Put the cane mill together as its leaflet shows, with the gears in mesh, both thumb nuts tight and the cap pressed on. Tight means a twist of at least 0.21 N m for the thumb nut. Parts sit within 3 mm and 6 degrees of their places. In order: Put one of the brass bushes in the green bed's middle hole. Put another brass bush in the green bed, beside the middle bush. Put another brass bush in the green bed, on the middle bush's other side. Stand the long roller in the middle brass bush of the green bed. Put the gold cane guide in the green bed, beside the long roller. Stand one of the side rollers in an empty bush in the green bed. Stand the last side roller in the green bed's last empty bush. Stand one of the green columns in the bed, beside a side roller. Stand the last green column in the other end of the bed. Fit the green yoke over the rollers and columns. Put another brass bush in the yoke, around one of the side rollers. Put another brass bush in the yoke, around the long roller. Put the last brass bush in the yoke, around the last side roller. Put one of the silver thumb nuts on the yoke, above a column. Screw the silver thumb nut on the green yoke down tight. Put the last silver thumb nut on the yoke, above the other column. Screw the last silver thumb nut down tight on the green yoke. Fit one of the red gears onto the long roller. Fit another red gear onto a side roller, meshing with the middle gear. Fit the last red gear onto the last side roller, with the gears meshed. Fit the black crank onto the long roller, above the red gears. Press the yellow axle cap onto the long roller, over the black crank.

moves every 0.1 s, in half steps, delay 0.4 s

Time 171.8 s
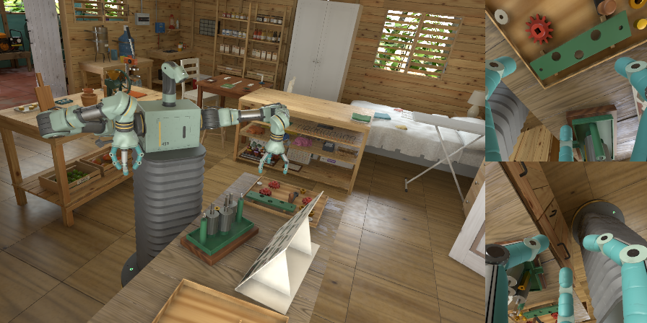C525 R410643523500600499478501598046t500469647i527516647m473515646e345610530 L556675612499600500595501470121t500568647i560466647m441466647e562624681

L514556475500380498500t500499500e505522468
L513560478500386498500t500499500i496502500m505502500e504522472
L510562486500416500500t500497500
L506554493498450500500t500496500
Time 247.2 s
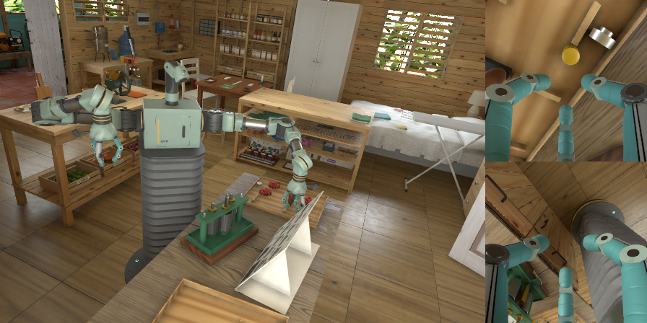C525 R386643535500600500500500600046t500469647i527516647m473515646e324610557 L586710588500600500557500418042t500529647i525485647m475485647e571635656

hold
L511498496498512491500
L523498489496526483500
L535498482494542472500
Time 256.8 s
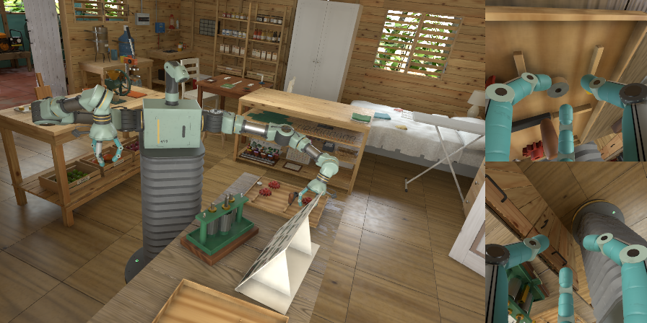C525 R386643535500600499500501600046t500469647i527516647m473515646e324610557 L604715597464591479518485403040t500528647i524486646m476486647e570643649

L483464502521504464500
L482462500525504456500t500502500i502499500m498499500
L484462500525504456500
L486466499521504462500
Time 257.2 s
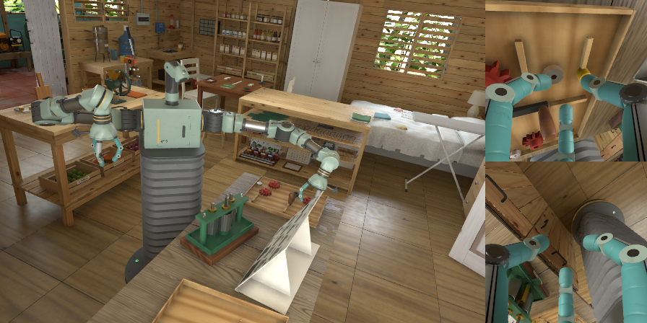C525 R386643535500600499500501600046t500469647i527516647m473515646e324610557 L604709597468593481517486402040t500528647i524486646m476486647e570639652

L492478500514502477500
L496488499
hold
hold
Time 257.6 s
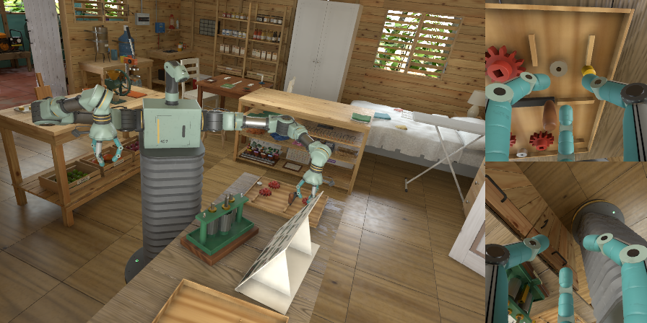C525 R386643535500600499500501600046t500469647i527516647m473515646e324610557 L602703598492600496513497401043t500530647i526485646m474485647e571633660

hold
L497510505500514500500
L498528508500528500500
L500552510500544500500
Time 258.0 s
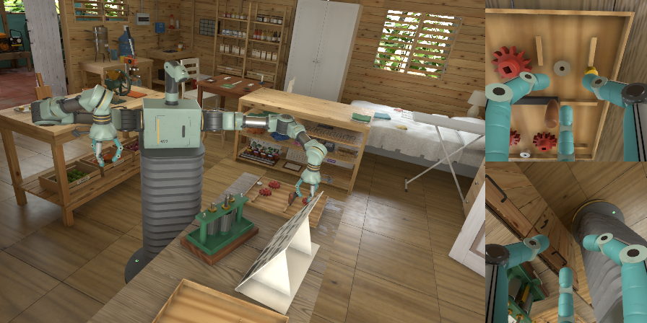C525 R386643535500600500500500600046t500469647i527516647m473515646e324610557 L602701597500600500512500401044t500530647i526485646m474485647e571632660

L502568511500550500500
L500568508500538500500
L499558504498520500500
L498542501
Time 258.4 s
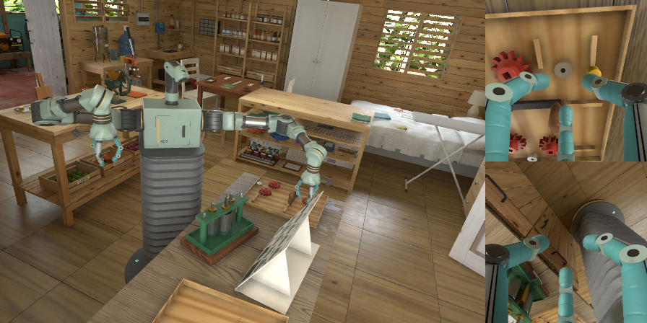C525 R386643535500600499500501600046t500469647i527516647m473515646e324610557 L602704598499600500501500400044t500530647i526485646m474485647e571632660

L496528501
L495514503500500498500
hold
L498498501
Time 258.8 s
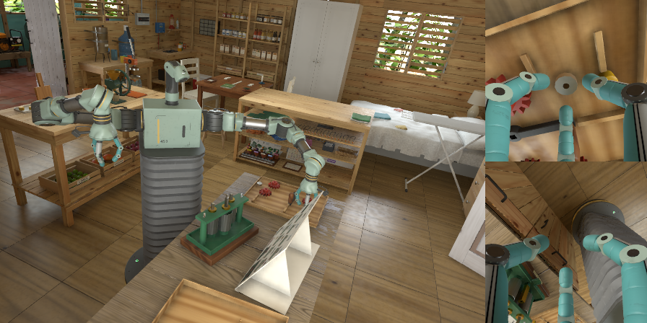C525 R386643535500600499500501600046t500469647i527516647m473515646e324610557 L603717599499600500481500402044t500530647i526485646m474485647e571636659

hold
hold
Lt500495500i497502500m504502500
Li496502500m504503500
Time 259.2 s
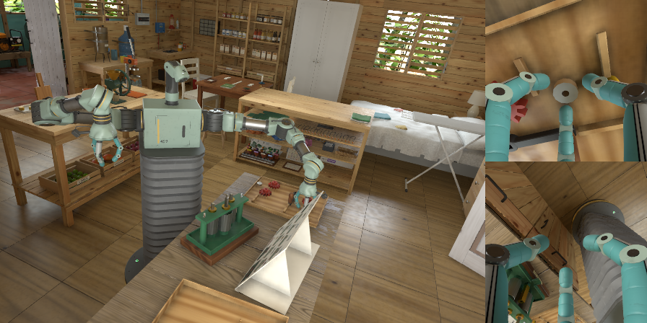C525 R386643535500600499500501600046t500469647i527516647m473515646e324610557 L603720599500600500480500402044t500530647i526485646m474485647e571637658

Lt500495500i496502500m504503500
Lt500495500i496502500m504503500
Lt500495500i496502500m505503500
Lt500495500i496502500m505502500
Lt500495500i496503500m505502500
Lt500499500i496503500m505503500
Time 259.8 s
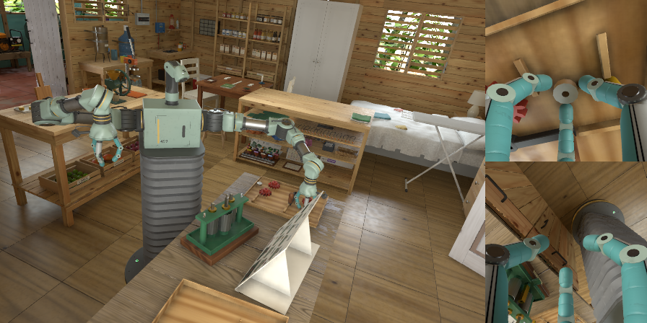C525 R386643535500600499500501600046t500469647i527516647m473515646e324610557 L603720599500600500480500402034t500524647i523487646m478488647e571637658

Lt500496498i496503498m505503497
Lt500489495i488507494m513508493
Lt500483491i480511488m520511487
Lt500482491i479512487m521512487
